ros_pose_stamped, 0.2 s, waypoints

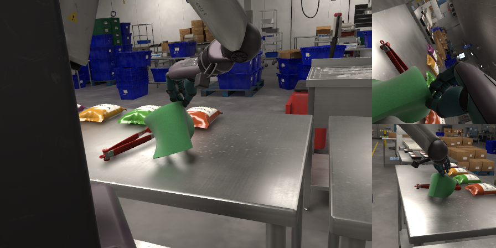R 382 -320 142, 55 -9 -83, 66 65 37, 3, tips 15 37 125, 21 56 125, 4 54 125, -13 48 122, -27 51 109. Camera -332 -66 297, 90 -33 -27, -36 -93 -7
pose: {position: {x: 0.3822, y: -0.3196, z: 0.1420}, orientation: {x: 0.409, y: 0.864, z: 0.081, w: 0.281}}
gripper: {position: 0.0028}
thumb: {thumb_x: 0.0149, thumb_y: 0.0370, thumb_z: 0.1248}
index: {index_x: 0.0213, index_y: 0.0556, index_z: 0.1254}
middle: {middle_x: 0.0039, middle_y: 0.0539, middle_z: 0.1252}
ring: {ring_x: -0.0129, ring_y: 0.0483, ring_z: 0.1219}
little: {little_x: -0.0272, little_y: 0.0511, little_z: 0.1094}

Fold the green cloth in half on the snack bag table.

pose: {position: {x: 0.3810, y: -0.3180, z: 0.1416}, orientation: {x: 0.411, y: 0.863, z: 0.083, w: 0.283}}
gripper: {position: 0.0000}
thumb: {thumb_x: 0.0152, thumb_y: 0.0381, thumb_z: 0.1239}
index: {index_x: 0.0211, index_y: 0.0545, index_z: 0.1252}
middle: {middle_x: 0.0040, middle_y: 0.0533, middle_z: 0.1249}
ring: {ring_x: -0.0129, ring_y: 0.0482, ring_z: 0.1219}
little: {little_x: -0.0271, little_y: 0.0515, little_z: 0.1094}
